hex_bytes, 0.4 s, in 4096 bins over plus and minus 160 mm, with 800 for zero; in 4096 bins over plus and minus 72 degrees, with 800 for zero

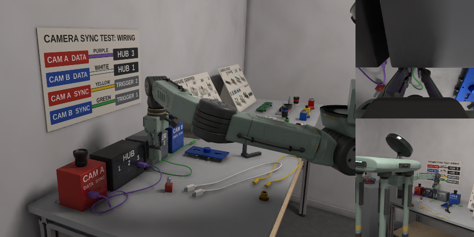R -75 412 1094, -2 100 1, 46 0 89, 11. Base. Camera 1330, 0 25 97, 100 0 0

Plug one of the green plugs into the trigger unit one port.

7F77F37FD803804803C47800800800
